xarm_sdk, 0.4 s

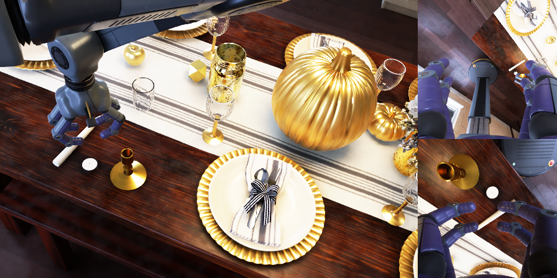R 345 -406 105, 0 0 -100, 0 100 0, 38, tips 22 -29 156, 22 28 156, -22 28 156, -22 -28 156. L 613 -67 569, 0 0 -100, 0 -100 0, 151, tips 22 88 176, 22 -88 176, -22 -88 176, -22 88 176. Camera -281 -338 900, 52 -34 -79, -40 -91 12
right.set_servo_cartesian([345.1, -406.0, 104.8, 179.9, -0.1, 180.0])
right.set_gripper_position(214)
right.move_thumb(22.1, -29.4, 155.6)
right.move_index(22.1, 27.9, 155.6)
right.move_middle(-22.1, 27.9, 155.6)
right.move_ring(-22.1, -28.2, 155.7)
left.set_servo_cartesian([613.3, -67.1, 568.7, -180.0, 0.0, 0.0])
left.set_gripper_position(850)
left.move_thumb(22.1, 87.6, 175.9)
left.move_index(22.1, -87.7, 175.8)
left.move_middle(-22.1, -87.7, 175.8)
left.move_ring(-22.1, 87.7, 175.8)

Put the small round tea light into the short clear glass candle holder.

right.set_servo_cartesian([342.3, -395.3, 76.1, 180.0, 0.0, 180.0])
right.set_gripper_position(221)
right.move_thumb(22.1, -29.0, 155.3)
right.move_index(22.1, 29.1, 155.9)
right.move_middle(-22.1, 29.1, 155.9)
right.move_ring(-22.1, -28.5, 156.1)
